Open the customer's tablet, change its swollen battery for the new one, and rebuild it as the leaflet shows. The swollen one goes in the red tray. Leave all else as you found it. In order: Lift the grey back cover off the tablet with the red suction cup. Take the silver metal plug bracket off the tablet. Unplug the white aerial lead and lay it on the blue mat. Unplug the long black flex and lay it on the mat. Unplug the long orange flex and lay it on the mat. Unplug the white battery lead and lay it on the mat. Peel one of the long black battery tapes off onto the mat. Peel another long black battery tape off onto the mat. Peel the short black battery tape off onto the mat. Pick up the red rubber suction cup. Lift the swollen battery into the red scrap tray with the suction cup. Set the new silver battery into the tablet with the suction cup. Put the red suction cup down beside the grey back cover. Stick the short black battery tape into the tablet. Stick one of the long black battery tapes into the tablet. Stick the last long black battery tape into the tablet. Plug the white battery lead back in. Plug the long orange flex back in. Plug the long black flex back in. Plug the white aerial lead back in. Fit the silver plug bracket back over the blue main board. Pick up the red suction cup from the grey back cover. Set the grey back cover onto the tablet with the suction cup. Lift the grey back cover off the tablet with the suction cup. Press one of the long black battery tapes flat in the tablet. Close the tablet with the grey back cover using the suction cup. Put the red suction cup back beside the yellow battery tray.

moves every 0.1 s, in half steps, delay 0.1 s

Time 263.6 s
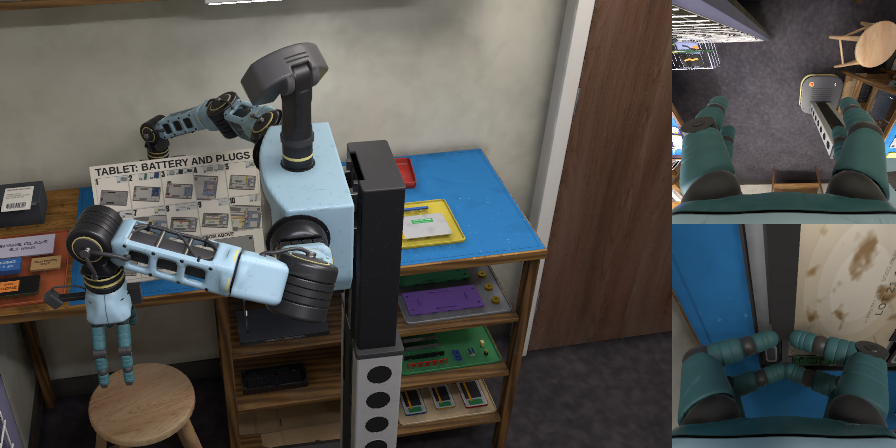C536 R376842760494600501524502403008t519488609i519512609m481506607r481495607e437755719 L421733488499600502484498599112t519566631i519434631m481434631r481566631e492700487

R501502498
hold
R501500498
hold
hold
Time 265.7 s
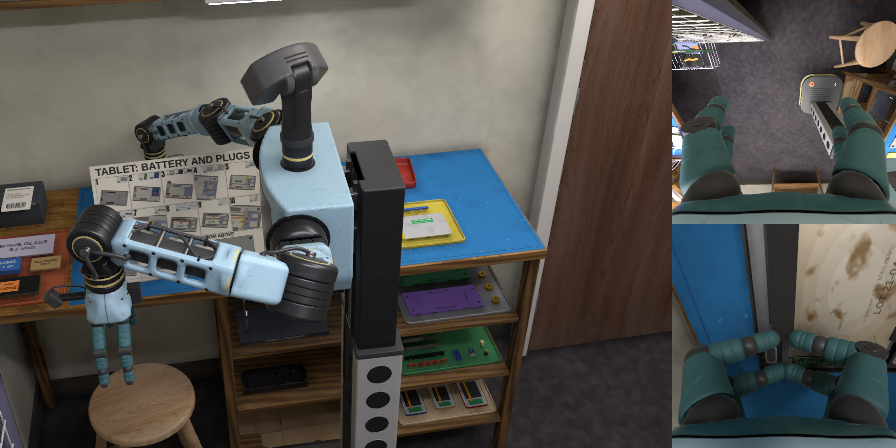C536 R376842760501600502524501403007t519489609i519512609m481506607r481495607e431757714 L421733488499600502484498599112t519566631i519434631m481434631r481566631e492700487

R503500500501500496500
R503500500501500496500
R503500500501500496500
R503500500502500497500
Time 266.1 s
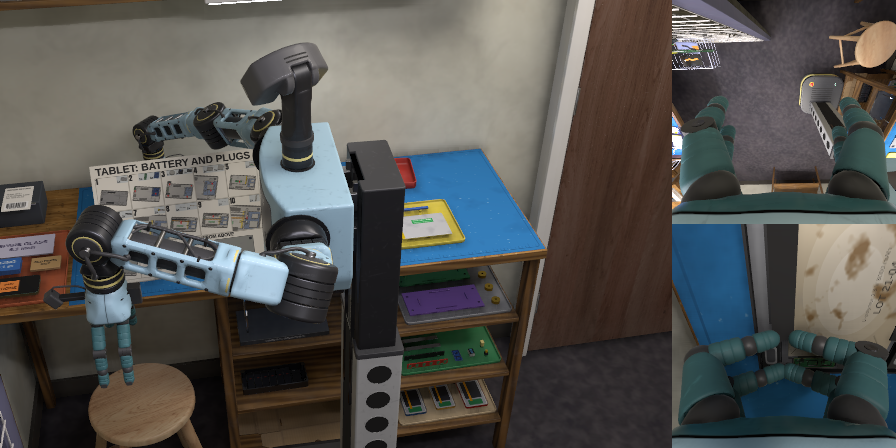C536 R376842760504600502524501403007t519489609i519512609m481506607r481495607e429759711 L421733488499600502484498599112t519566631i519434631m481434631r481566631e492700487

R503500500502500497500
hold
hold
hold
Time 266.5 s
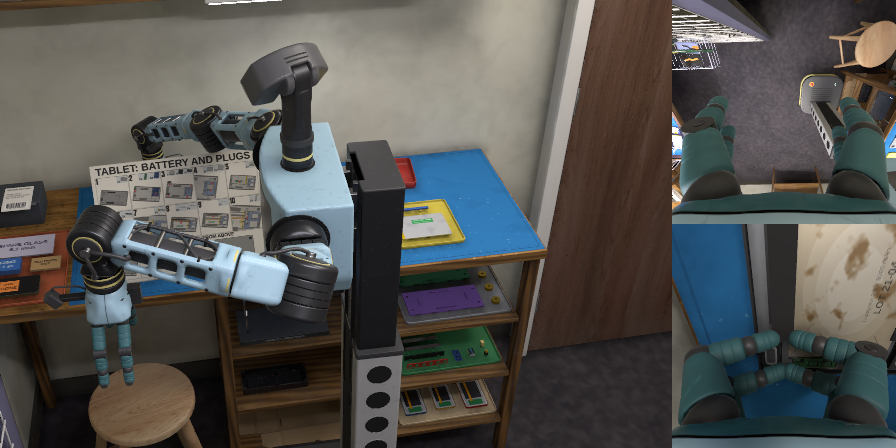C536 R376842760505600503524501403007t519489609i519512609m481506607r481495606e427760709 L421733488499600502484498599112t519566631i519434631m481434631r481566631e492700487

hold
Re481510478
hold
hold
hold
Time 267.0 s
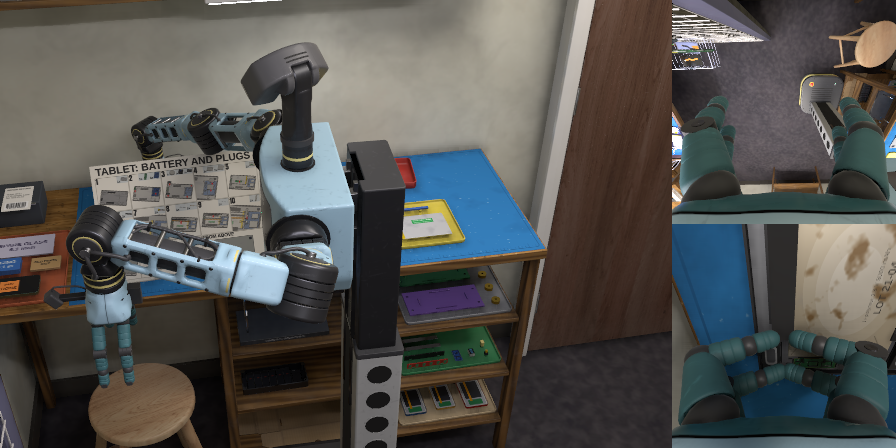C536 R376842761505600503524502403007t519489609i519512609m481506607r481495606e425761707 L421733488499600502484498599112t519566631i519434631m481434631r481566631e492700487

hold
hold
hold
R502498497503500500500
R502500497e524488528 Le499500502
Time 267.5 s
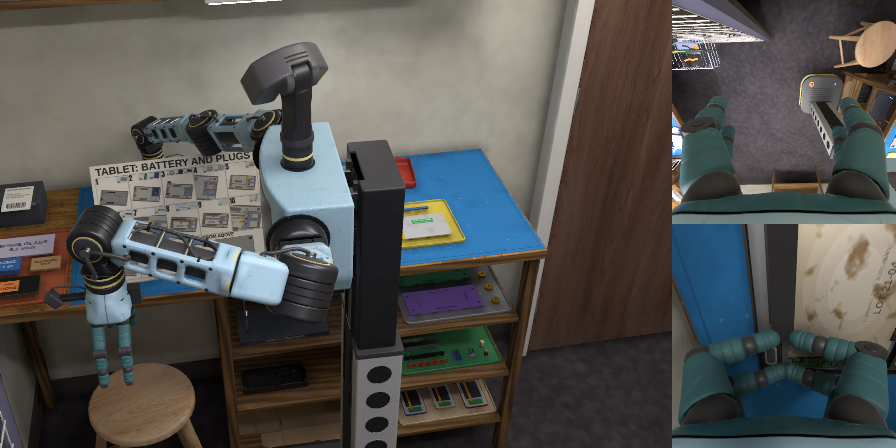C536 R376842761505600503524502403007t519489609i519512609m481506607r481495606e425761707 L421733488499600502484498599112t519566631i519434631m481434631r481566631e492700487

R502500497504500498500
R503498500504498498500
R503498500504498498500
hold
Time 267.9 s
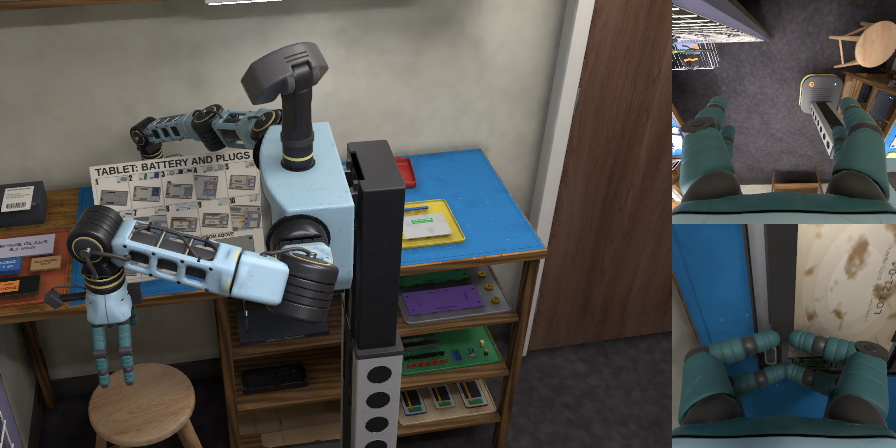C536 R376842761506600506525504403006t519489608i519512608m481506607r481495606e428759711 L421733488499600502484498599112t519566631i519434631m481434631r481566631e492700487

R502500497504500498500
hold
R503498500506500499500
R503498500506500499500
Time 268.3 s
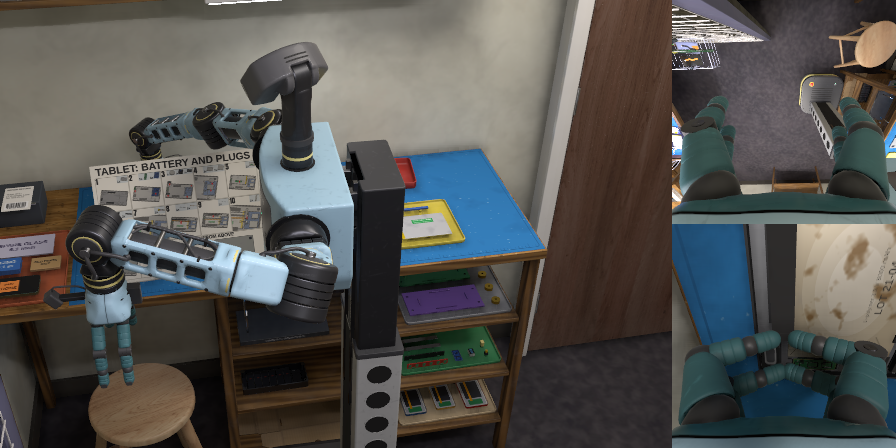C536 R376842760507599507525506403005t519490608i519511608m481506607r481495606e429758712 L421733488499600502484498599112t519566631i519434631m481434631r481566631e492700487

R503500500
R503500500504500498500
R503500500504500498500
R503498500505500496500
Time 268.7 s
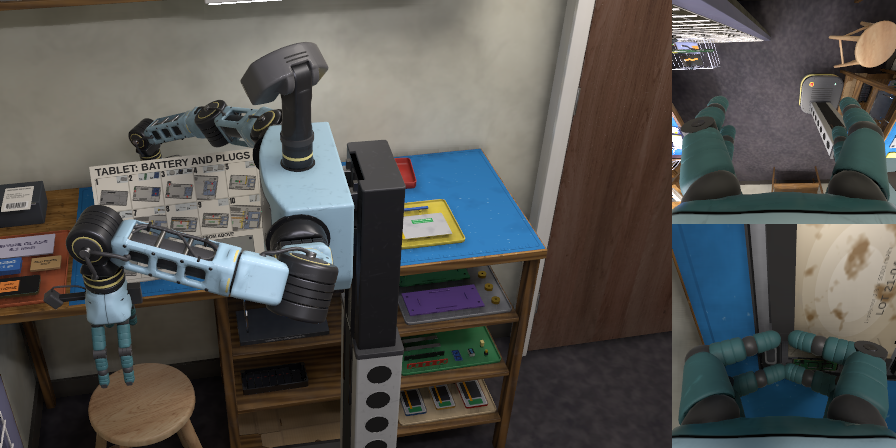C536 R376842761508599510525508403005t519490608i519511608m481506607r481495606e430758713 L421733488499600502484498599112t519566631i519434631m481434631r481566631e492700487

hold
R503500500504500498500
R503500500504500498500
hold
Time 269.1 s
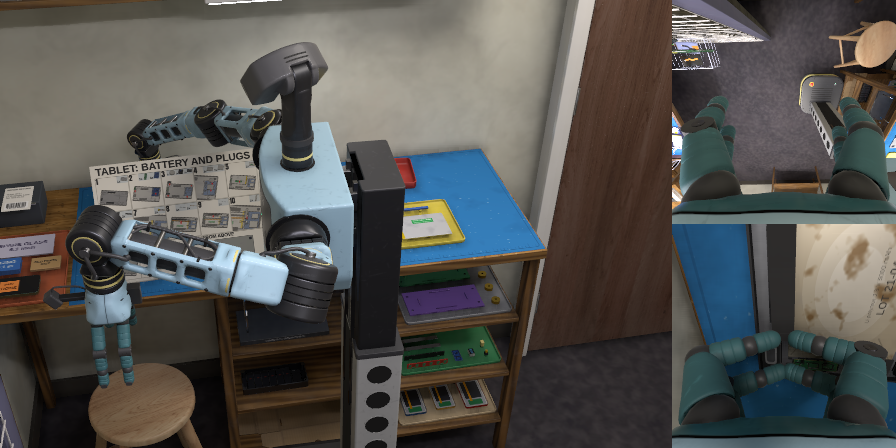C536 R376842761509599513525510404005t519490608i519511608m481506607r481495606e430757713 L421733488499600502484498599112t519566631i519434631m481434631r481566631e492700487

hold
hold
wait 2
R503498500
R503496500
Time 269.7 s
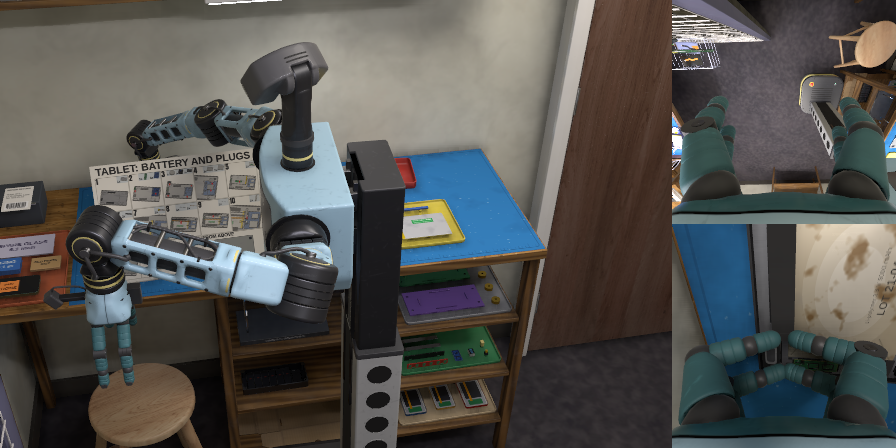C536 R376842761509599513525511404005t519490608i519511608m481506607r481495606e430757713 L421733488499600502484498599112t519566631i519434631m481434631r481566631e492700487

hold
R501494498
R502492497
R502492497
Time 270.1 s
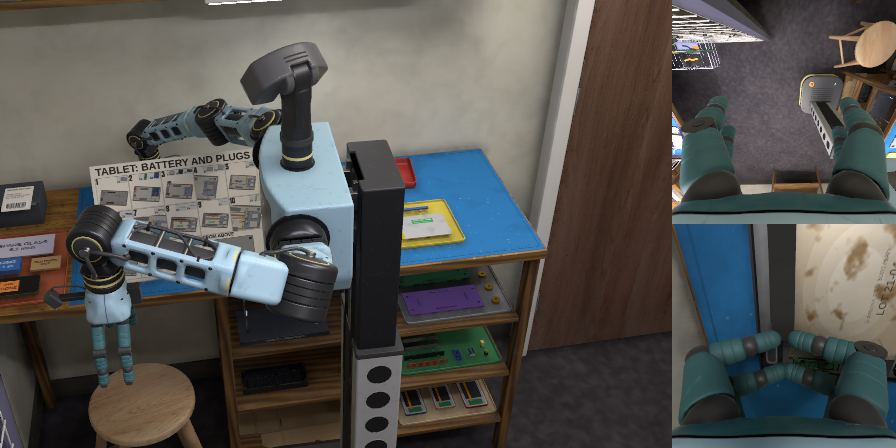C536 R376841761510599513525511404005t519490608i519511608m481506607r481495607e431757714 L421733488499600502484498599112t519566631i519434631m481434631r481566631e492700487

R502492497
R501492498
R501492498
R503492500
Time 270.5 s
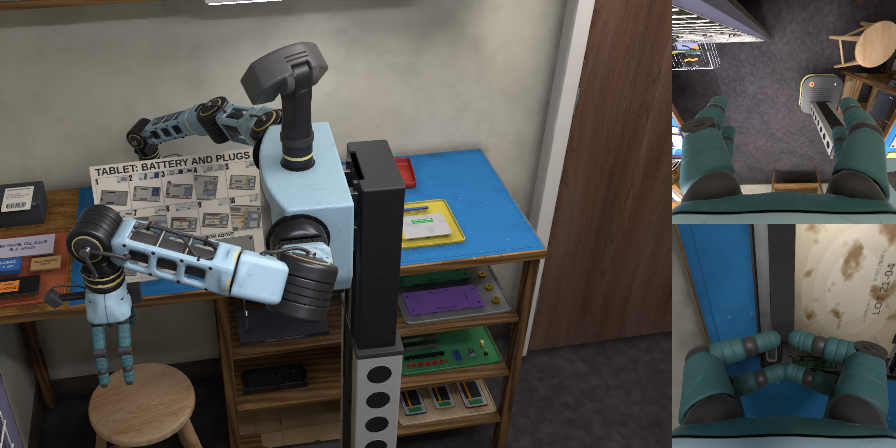C536 R376840760510599513525510404005t519490608i519511608m481506607r481495607e431756714 L421733488500600502484498599112t519566631i519434631m481434631r481566631e492700487

R503492500
R503492500
R501492498
R501492498
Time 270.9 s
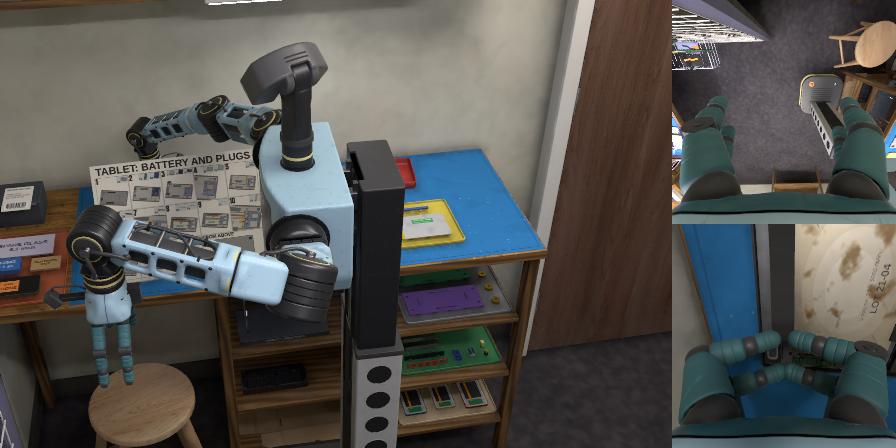C536 R376839761510599513525511404005t519490608i519511608m481506607r481495607e432755715 L421733488499600502484498599112t519566631i519434631m481434631r481566631e492700487

R501492498
hold
hold
hold
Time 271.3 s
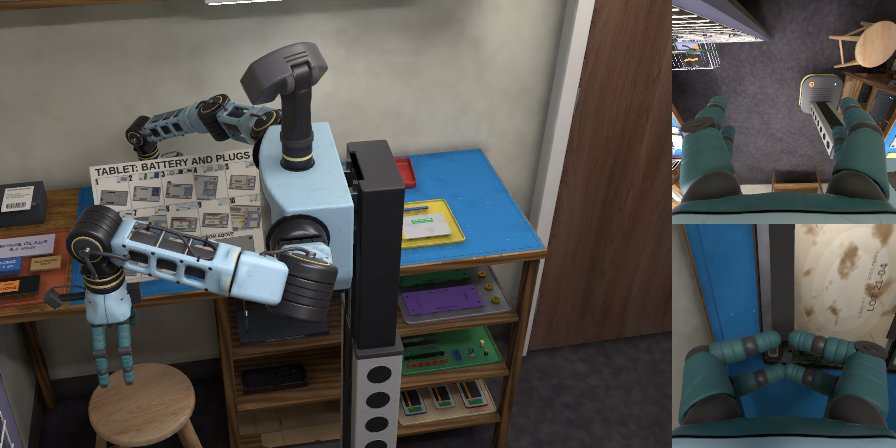C536 R376839760510599513525511404005t519490608i519511608m481506607r481495607e432755715 L421733488500600502484498599112t519566631i519434631m481434631r481566631e492700487

hold
hold
hold
R506496499498500499500
